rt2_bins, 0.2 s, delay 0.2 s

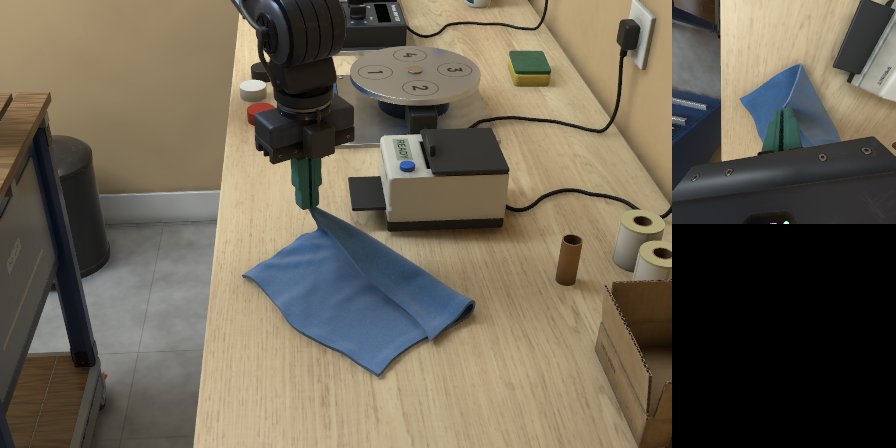R -374 -775 1000, 0 0 -100, 46 -89 0, 2. Camera -1291 -765 1574, 83 -4 -56, -5 -100 -1

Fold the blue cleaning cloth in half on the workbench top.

0 128 128 128 128 128 128 249
